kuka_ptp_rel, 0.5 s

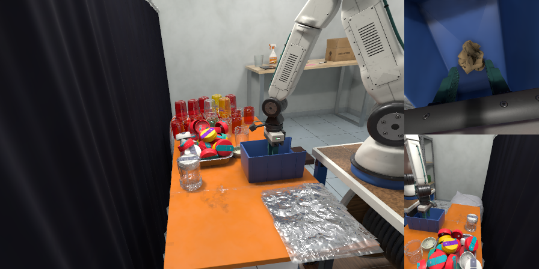R joints 43 19 141 0 20 -40, 504 -278 80, 0 0 -100, -4 -100 0, 44. Camera 833 556 564, -4 -92 -39, -99 8 -8

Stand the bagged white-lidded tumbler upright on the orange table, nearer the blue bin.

PTP_REL {A1 -0.01, A2 -4.08, A3 -0.21, A4 0.02, A5 4.29, A6 -0.01}
